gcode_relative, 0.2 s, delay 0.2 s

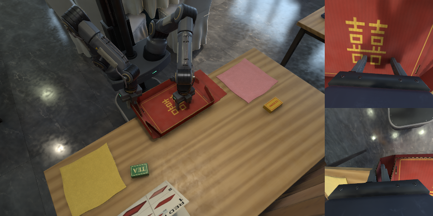R 402 -224 835, 0 -24 -97, 2 97 -24, 11. L 548 26 795, 1 0 -100, 1 100 0, 70. Base. Camera 1035 -357 1706, -49 25 -83, 56 83 -8

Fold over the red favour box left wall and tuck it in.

T1 G91 G1 X0.4 Y0.9 Z0.4 A-0.5 B-0.1 C0.0 S10.1
T2 G91 G1 X0.2 Y0.4 Z-0.1 A0.0 B0.0 C0.0 S69.7
